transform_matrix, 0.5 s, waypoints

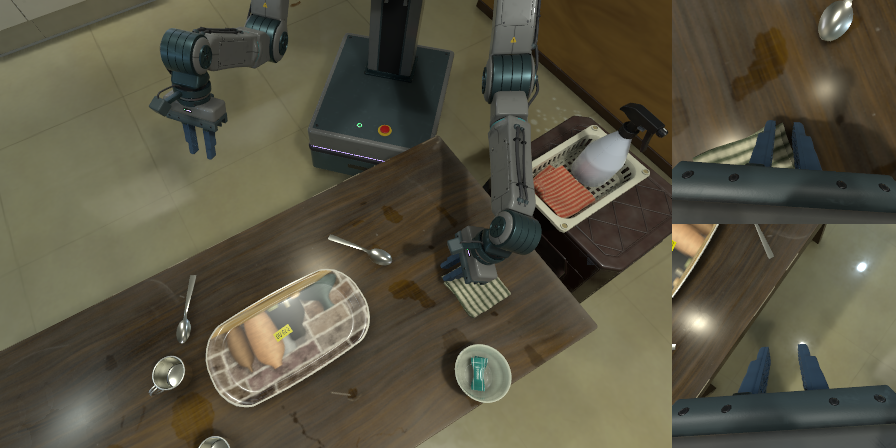R 685 -269 703, 34 -3 -94, -8 -100 0, 31. L 748 300 530, 13 -36 -92, -94 -34 -1, 19. Camera 1104 171 1418, -41 -15 -90, -28 96 -3
right matrix: 0.935 -0.081 0.345 0.685 -0.075 -0.997 -0.031 -0.269 0.346 0.003 -0.938 0.703; gripper: 0.031
left matrix: 0.310 -0.941 0.134 0.748 -0.870 -0.338 -0.360 0.300 0.384 -0.005 -0.923 0.530; gripper: 0.019

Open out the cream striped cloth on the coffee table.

right matrix: 0.935 -0.081 0.345 0.685 -0.075 -0.997 -0.030 -0.269 0.346 0.002 -0.938 0.702
left matrix: 0.312 -0.940 0.136 0.760 -0.869 -0.340 -0.359 0.317 0.384 -0.006 -0.923 0.515; gripper: 0.028
